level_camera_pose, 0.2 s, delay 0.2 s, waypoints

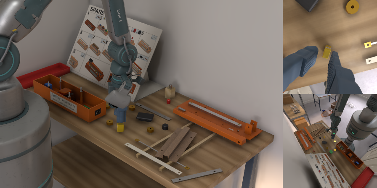R -39 837 1391, 0 100 1, 22 1 -98, 24. Base. Camera 895, 2 47 88, 100 -4 0
R490709598500600501522501402024 B500500500

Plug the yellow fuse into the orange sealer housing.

R490711598500600501522501403021 B499499500
